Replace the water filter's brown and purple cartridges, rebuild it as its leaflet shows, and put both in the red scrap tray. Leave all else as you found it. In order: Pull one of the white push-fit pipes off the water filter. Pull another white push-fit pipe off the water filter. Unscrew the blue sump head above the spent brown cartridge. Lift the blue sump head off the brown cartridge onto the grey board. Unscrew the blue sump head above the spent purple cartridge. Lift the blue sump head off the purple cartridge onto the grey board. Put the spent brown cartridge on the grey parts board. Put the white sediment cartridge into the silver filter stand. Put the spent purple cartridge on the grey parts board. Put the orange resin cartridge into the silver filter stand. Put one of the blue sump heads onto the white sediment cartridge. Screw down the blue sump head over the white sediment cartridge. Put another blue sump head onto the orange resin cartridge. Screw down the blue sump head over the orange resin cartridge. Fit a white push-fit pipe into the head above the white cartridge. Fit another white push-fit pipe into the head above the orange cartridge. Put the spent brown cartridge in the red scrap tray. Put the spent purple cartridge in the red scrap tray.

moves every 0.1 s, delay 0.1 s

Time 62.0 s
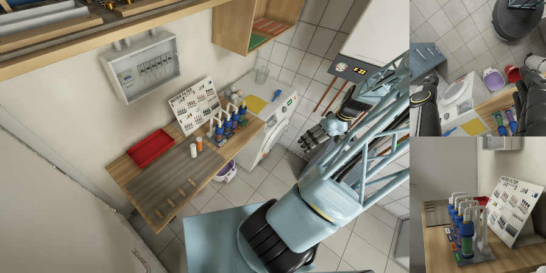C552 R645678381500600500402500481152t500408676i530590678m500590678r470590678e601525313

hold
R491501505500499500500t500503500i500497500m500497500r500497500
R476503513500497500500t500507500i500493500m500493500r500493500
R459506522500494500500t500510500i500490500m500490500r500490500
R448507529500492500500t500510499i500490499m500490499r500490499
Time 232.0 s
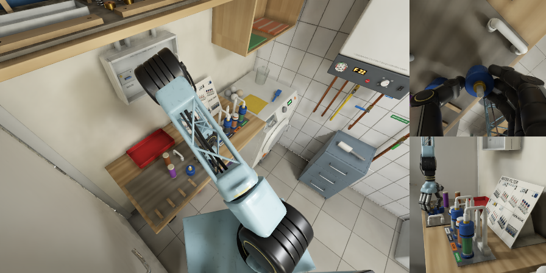C552 R502745391500600500599500486053t500464675i530529677m500541678r470529677e471570354

hold
R501483502
R502466505e497478480
R506456517e497476478
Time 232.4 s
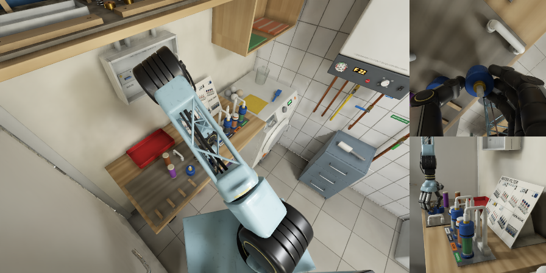C552 R502738391500600501599500486053t500464675i530529677m500541678r470529677e471565350

R512460529e498485486
R517467543e501495497
R519472550500500499500
R519475551
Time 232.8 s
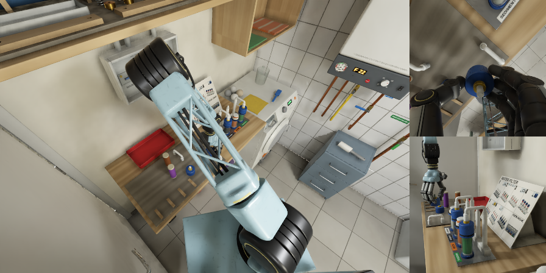C552 R508724406500600500599500486053t500464675i530529677m500541678r470529677e471561348

R518475551
R519476551501500499500
R520476551e508510515
R519476550e509511516
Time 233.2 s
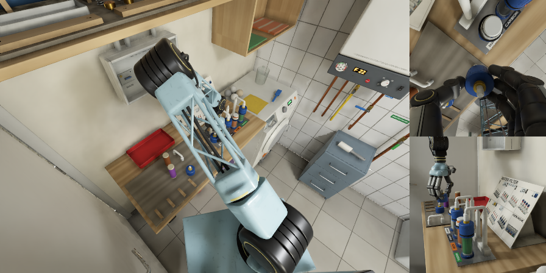C552 R516714427502600501599499486053t500464675i530529677m500540678r470529677e474565353

R519479550
R518490547501500499500
R515503540
R508515524
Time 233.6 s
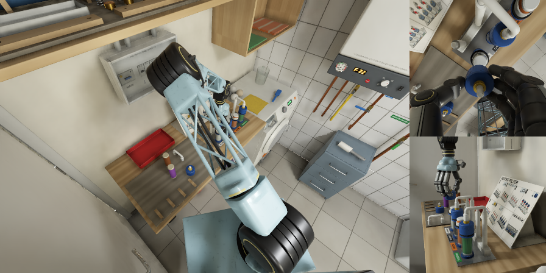C552 R523710446503600501599497486053t500464675i530529677m500541678r470529677e479572361

R503520509
R501515500
hold
hold
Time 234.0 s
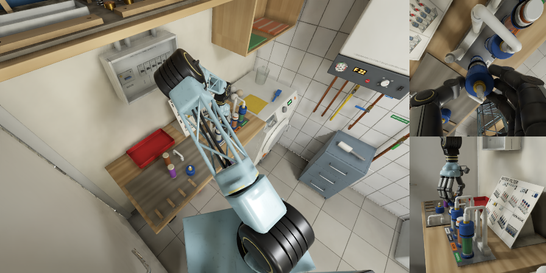C552 R524715448503600501599498486053t500464675i530529677m500541678r470529677e481576365

R500500499
hold
R500504500
R500510500
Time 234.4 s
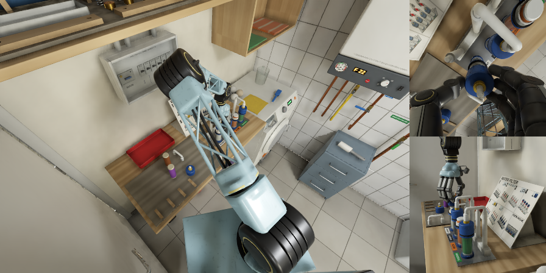C552 R524716448502600502599498486053t500464675i530529677m500541678r470529677e481576365

R500515499500500501500
R500517499e500510505
R500514499
R499510500
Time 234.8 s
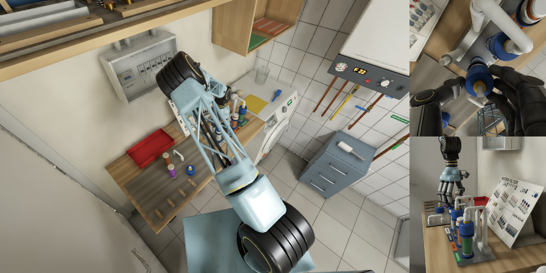C552 R524722448502600501599499486053t500464675i530529677m500541678r470529677e481580367

R500506500501503500500
R501503500501510500500
R500501499500515500500
R500501500500518500500
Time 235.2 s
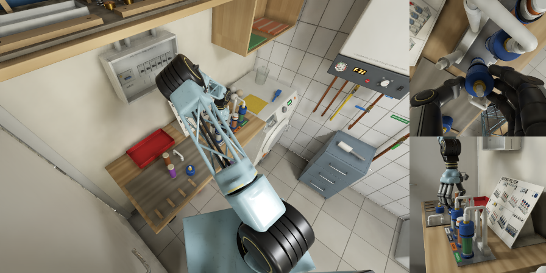C552 R524723448502600502598499478053t500464676i530529677m500540678r470529677e480581367

R500501500500518500500
R500501500500518500500
R500501500500514500500
hold
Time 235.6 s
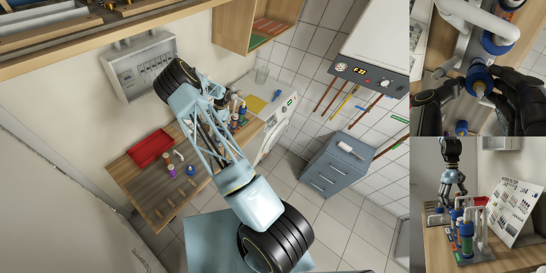C552 R524723448502600501589498455053t500464676i530529677m500540678r470529677e478583367

R500501499
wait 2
Rt500504499m500493499
Rt500499500m500499500
Ri500501500m500501500r500501500
hold
Rt500499500i500502500m500501500r500502500
Ri500502500m500501500r500502500
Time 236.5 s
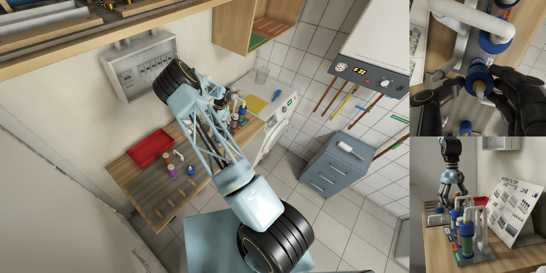C552 R524723448502600501588498452056t500462676i530529677m500542678r470530677e477584366

Rt500495500i500506500m500505500r500506500
Rt500491500i500512501m500507500r500512501
R500500500t500493500i500511501m500505500
Rm500502500
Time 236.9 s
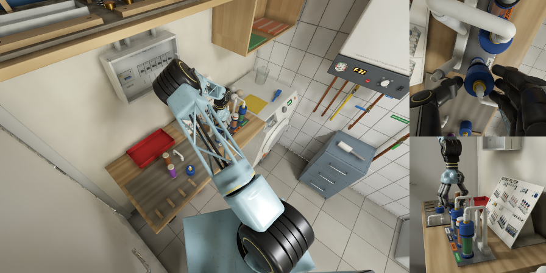C552 R524724448502600501588499452069t500456676i530540678m500548678r470540678e477584366

Rm500499500r500503500
Ri500502500m500498500r500502500
R501497500500500501500m500497500
R502491500499500502500m500497500
R503484501m500497500e504492499
